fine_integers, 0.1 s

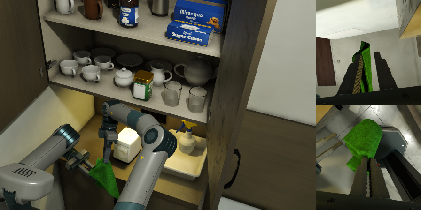R 551 -8 274, -23 2 -97, -75 -65 16, 6. L 603 71 65, -21 -93 -29, 97 -22 0, 26. Camera -364 -516 1313, 78 24 -57, 34 -94 7
55058,-770,27407,27637,-12820,-3328,608,60278,7060,6526,16140,12871,-11912,2614

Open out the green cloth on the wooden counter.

55064,-762,27385,27620,-12847,-3327,549,60144,6960,6481,16139,12858,-11936,2614
